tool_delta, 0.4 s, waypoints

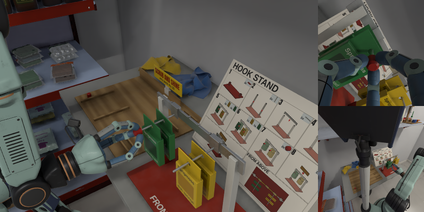R -77 449 522, 84 -6 53, 44 -49 -75, 13, tips 0 -13 146, 16 7 147, -10 10 147. Base. Camera 672, -2 58 82, 100 4 0

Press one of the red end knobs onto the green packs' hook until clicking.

R502501503500500500487t500510495i493497497m510490493 B500500500
